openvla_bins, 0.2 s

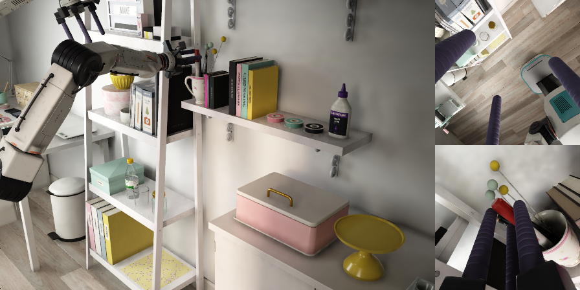R -88 -352 1704, 71 -25 65, 70 23 -68, 30. L -478 -393 1582, 33 84 43, 32 33 -89, 116. Camera 755, 0 -93 -36

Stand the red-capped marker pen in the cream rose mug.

128 131 129 128 128 128 48 128 128 128 128 128 128 255
